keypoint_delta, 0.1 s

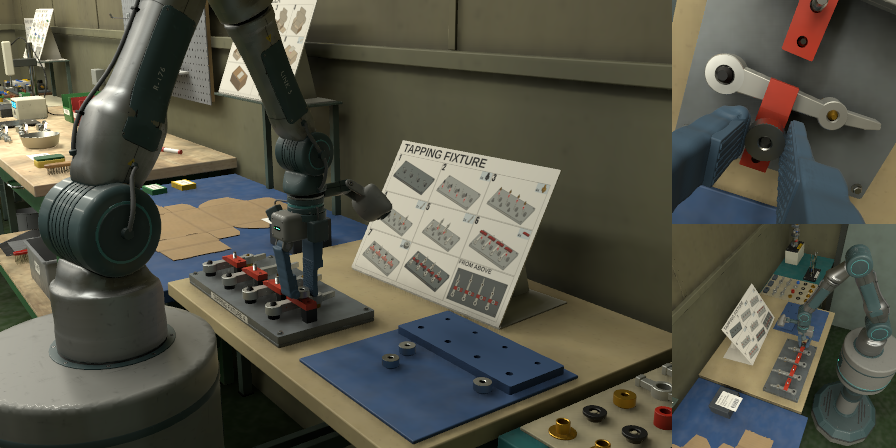R -62 494 1286, -1 100 1, 79 0 61, 26. Base. Camera 560, -1 28 96, 100 3 0

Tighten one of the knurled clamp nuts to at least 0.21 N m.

R502500494517500524484500473 B500500500
